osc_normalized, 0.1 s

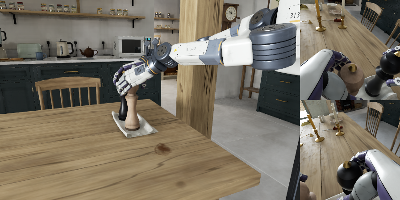R 626 -451 183, 40 59 -70, 84 -54 3, 80, tips 15 -1 125, 21 94 126, 4 94 125, -13 94 122, -28 95 107. L 621 -331 186, -3 -66 -75, -100 4 0, 80, tips 15 1 124, 21 -94 126, 4 -95 126, -12 -95 122, -28 -96 107. Base. Camera 815 485 365, -31 -91 -27, -95 32 0

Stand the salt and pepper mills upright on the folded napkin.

[-0.024, -0.027, 0.038, 0.000, 0.000, 0.000, -0.67, 0.000, 0.000, 0.000, 0.000, 0.000, 0.000, 0.000, 0.000, 0.000, 0.000, 0.000, 0.000, 0.000, 0.000, 0.000, -0.003, 0.032, 0.037, 0.000, 0.000, 0.000, -0.68, 0.000, 0.000, 0.000, 0.000, 0.000, 0.000, 0.000, 0.000, 0.000, 0.000, 0.000, 0.000, 0.000, 0.000, 0.000, 0.000, 0.000, 0.000]
